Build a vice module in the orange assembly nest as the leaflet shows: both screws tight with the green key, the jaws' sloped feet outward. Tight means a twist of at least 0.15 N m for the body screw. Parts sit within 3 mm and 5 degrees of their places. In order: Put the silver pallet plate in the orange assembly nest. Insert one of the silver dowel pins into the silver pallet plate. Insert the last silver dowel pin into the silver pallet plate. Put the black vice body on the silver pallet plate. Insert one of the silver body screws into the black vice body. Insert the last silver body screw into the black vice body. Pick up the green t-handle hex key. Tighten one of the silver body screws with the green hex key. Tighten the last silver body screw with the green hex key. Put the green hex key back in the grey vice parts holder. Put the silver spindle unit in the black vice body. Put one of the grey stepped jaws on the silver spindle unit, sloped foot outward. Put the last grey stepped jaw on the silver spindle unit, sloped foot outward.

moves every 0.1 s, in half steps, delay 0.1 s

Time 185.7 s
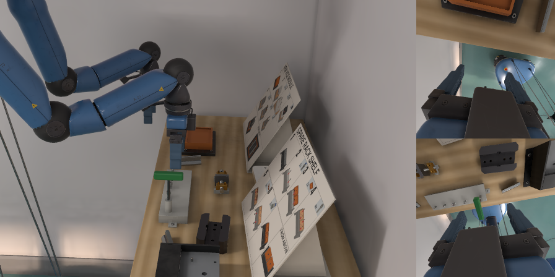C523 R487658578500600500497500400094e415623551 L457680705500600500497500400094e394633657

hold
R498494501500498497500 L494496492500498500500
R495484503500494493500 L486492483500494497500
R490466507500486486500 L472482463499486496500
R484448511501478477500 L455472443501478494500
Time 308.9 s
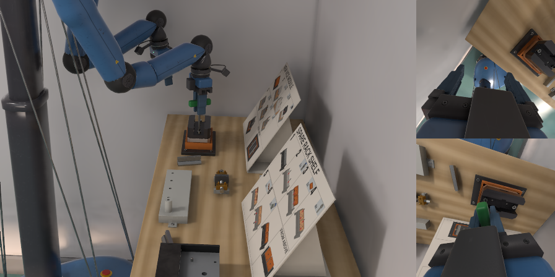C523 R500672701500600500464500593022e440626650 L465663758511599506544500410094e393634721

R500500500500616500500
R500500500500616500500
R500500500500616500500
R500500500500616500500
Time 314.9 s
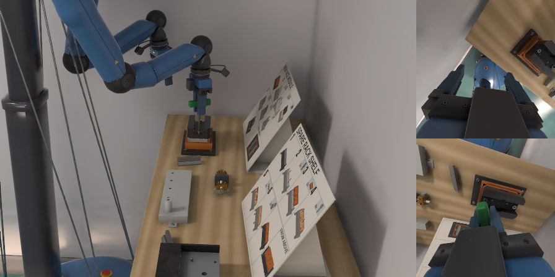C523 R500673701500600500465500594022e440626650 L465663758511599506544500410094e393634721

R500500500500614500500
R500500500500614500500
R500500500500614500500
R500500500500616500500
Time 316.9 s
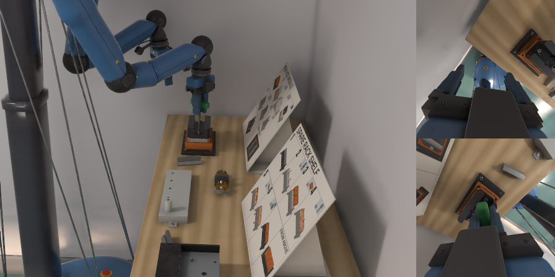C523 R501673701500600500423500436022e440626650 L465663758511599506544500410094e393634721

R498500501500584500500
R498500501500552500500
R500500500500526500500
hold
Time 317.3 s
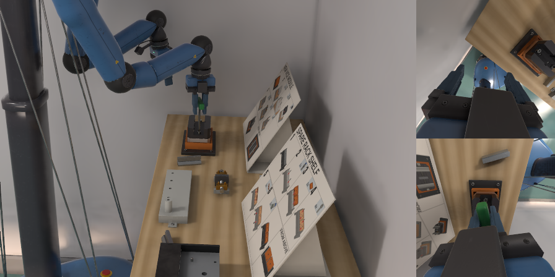C523 R501673701500600500401500484022e440626650 L465663758511599506544500410094e393634721

hold
R500500500500512500500
R500500500500520500500
R500500500500516500500
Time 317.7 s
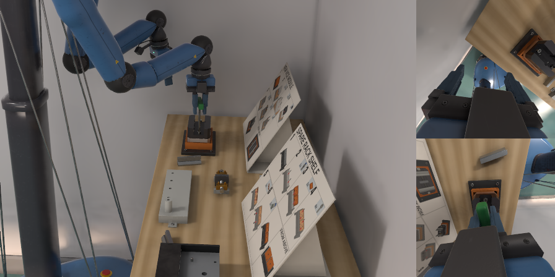C523 R501673701500600500401500490022e440626650 L465663758511599506544500410094e393634721

hold
hold
R500500500500490500500
R500498500500478500500
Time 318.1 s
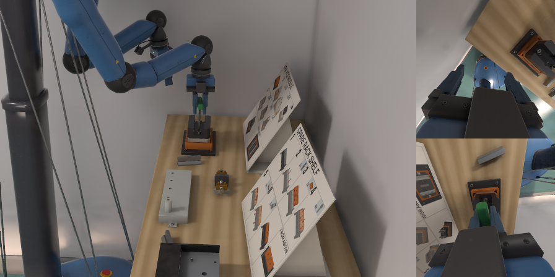C523 R501673701500600500400500493022e440626650 L465663758511599506544500410094e393634721

R500498500500482500500
R500494500
R500488500
R499482498
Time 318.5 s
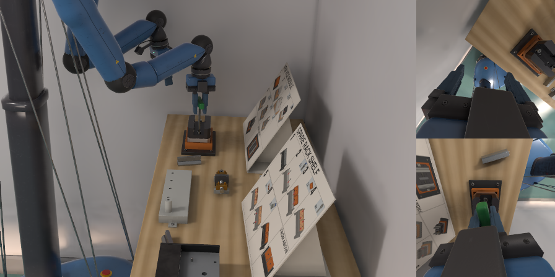C523 R501672701500600500402500483022e440626650 L465663758511599506544500410094e393634721

hold
R500496500
hold
hold
R498492501500494500500
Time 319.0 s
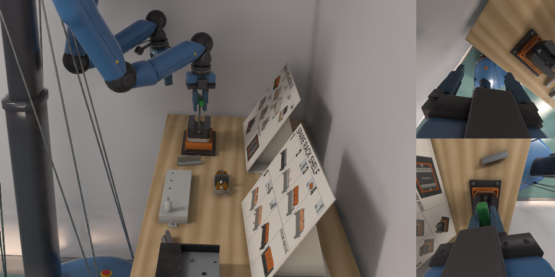C523 R501670701500600500401500483022e441626650 L465663758511599506544500410094e393634721

R500484503500484500500
R500484507500464500500
R500488510500442500500
R499494516500420500500
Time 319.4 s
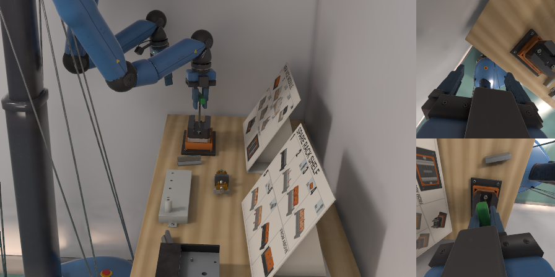C523 R501668702500600500405500469022e441625651 L465663758511599506544500410094e393634721

R499496520501404502500
R499498520501396502500
R501498519500394500500
R501498519500394500500
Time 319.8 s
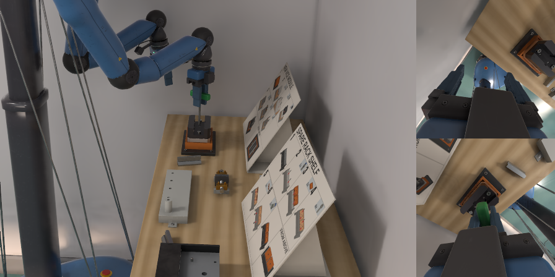C523 R501667706499600500456500410022e443623654 L465663758511599506544500410094e393634721

R499498520500394500500
R499498520500392500500
R499498520500392500500
R499498520500392500500
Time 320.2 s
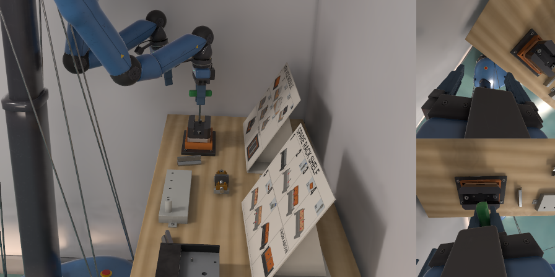C523 R501667710499600499535500406022e444621657 L465663758511599506544500410094e393634721

R499498520500392500500
R501498519500392500500
R501498519500392500500
R499498520500392500500
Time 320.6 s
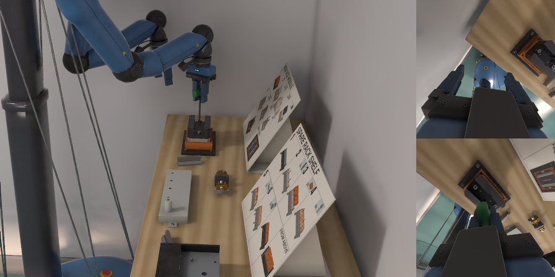C523 R501666714500600499588500452022e445620659 L465663758511599506544500410094e393634721

R499498520500392500500
R501498519502392499500
R502498520502392499500
R499498520500392500500
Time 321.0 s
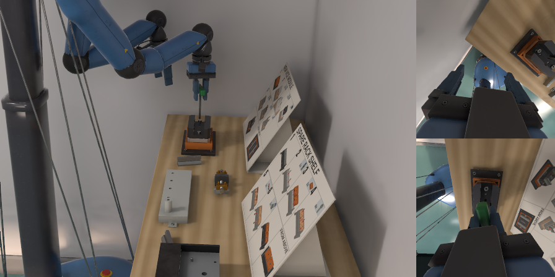C523 R501666719500600499595500532022e446618662 L465663758511599506544500410094e393634721

R499498520500394500500
R501500519500400500500
R500498517502410499500
R499502513502428499500
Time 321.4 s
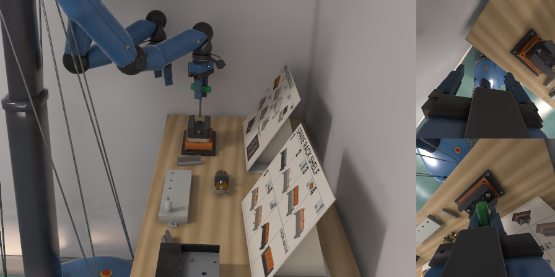C523 R501666724500600500536500593022e447615665 L465663758511599506544500410094e393634721

R499506508499446498500
R499506506499466498500
R501506504500480500500
R501506502500490500500
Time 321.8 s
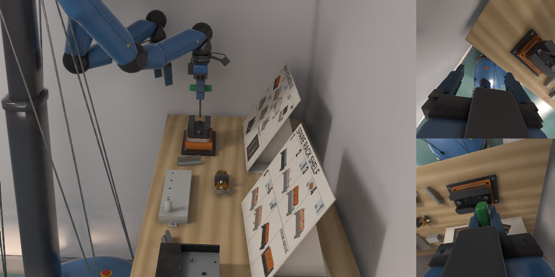C523 R501668725501600500500500600022e447615666 L465663758511599506544500410094e393634721

R500504500
hold
hold
R500500500
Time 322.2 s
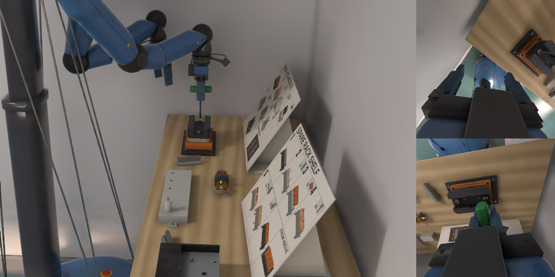C523 R501669726501600500498500600022e447615666 L465663758511599506544500410094e393634721

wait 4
R499502498501498502500
R499508498
R500510500501502502500
R500508500500506500500
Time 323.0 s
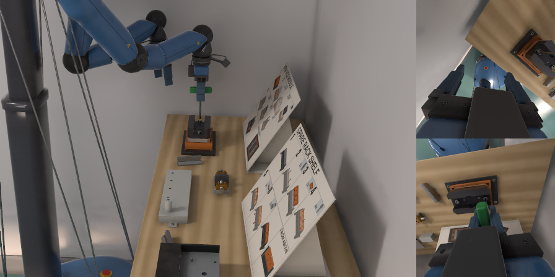C523 R501669725500600500497500600022e447615666 L465663758511599506544500410094e393634721

R500506500500510500500
R500504500500512500500
R500502500500514500500
R500502500500524500500
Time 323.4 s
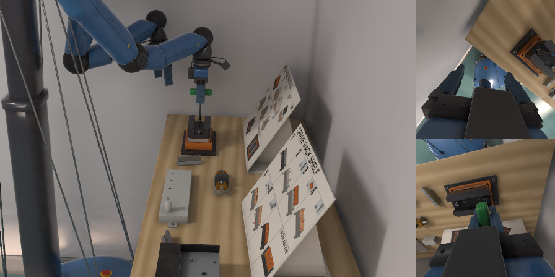C523 R501671725500600500504500600022e447615666 L465663758511599506544500410094e393634721

R500502500500558500500
R500502500500592500500
R500502500500606500500
R500502500500610500500
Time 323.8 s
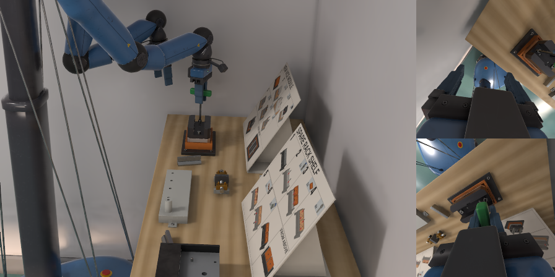C523 R501671725500600500544500590022e447614666 L465663758511599506544500410094e393634721

R500502500500610500500
R500502500500610500500
R500500500500610500500
R500500500500612500500
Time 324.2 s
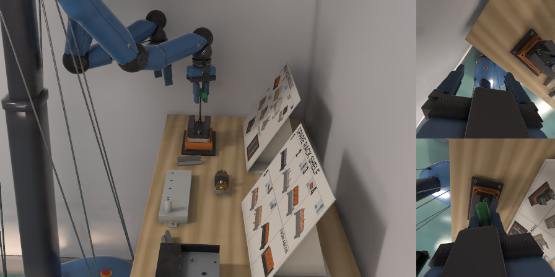C523 R501671726500600500599500517022e447614666 L465663758511599506544500410094e393634721

R500500500500612500500
R500500500500610500500
R502500499500610500500
R502500499500612500500
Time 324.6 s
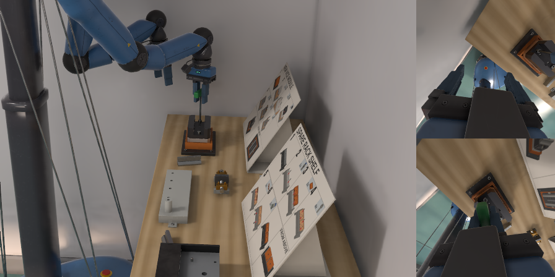C523 R501672726500600499584499446022e447614667 L465663758511599506544500410094e393634721

R500500500500612500500
R500500500500610500500
R499500498500610500500
R499500498502610499500
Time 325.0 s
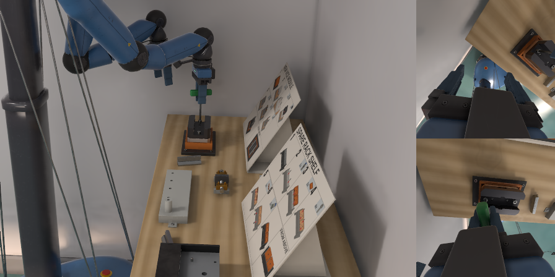C523 R501672726500600499505499400022e448614667 L465663758511599506544500410094e393634721

R499500498500610500500
R500500500500610500500
R500500500500612500500
R500500500500612500500
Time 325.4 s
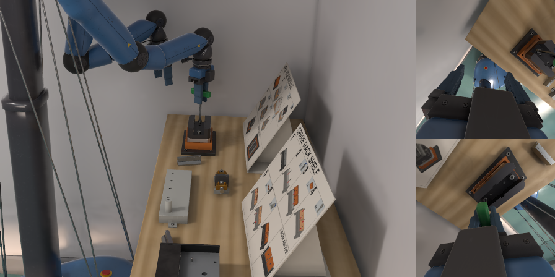C523 R501672725500600500437500422022e448614666 L465663758511599506544500410094e393634721

R500500500500610500500
R500500500500602500500
R500500500500564500500
R500500500500522500500
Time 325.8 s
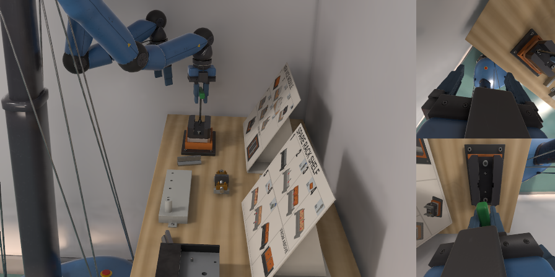C523 R501672725500600500400500499022e448614666 L465663758511599506544500410094e393634721

hold
hold
R499490498500494500500
R499482498500480500500
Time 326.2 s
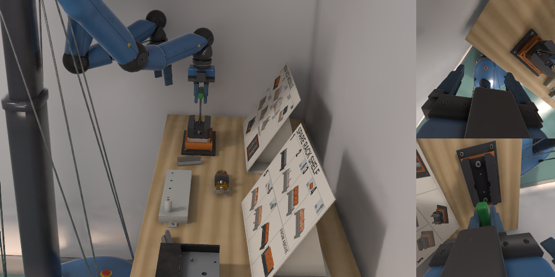C523 R501672725500600500400500503022e448614666 L465663758511599506544500410094e393634721

R500484500500442500500
R500492500500406500500
R500496500500390500500
R500498500500386500500
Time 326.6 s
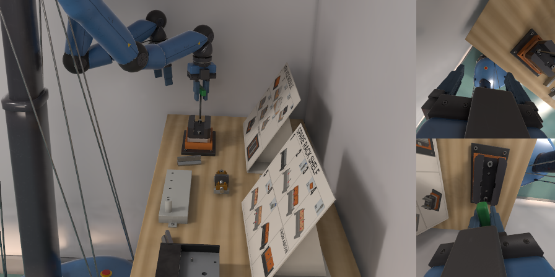C523 R501669725500600500412500453022e448614666 L465663758511599506544500410094e393634721

R500500500500386500500
R500500500500386500500
R500500500500384500500
R500498500500384500500
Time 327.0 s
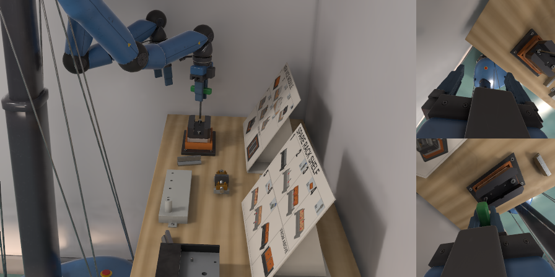C523 R501669725500600500480500402022e448614666 L465663758511599506544500410094e393634721

R500498500500386500500
R500500500500386500500
R500500500500386500500
R500498500500386500500
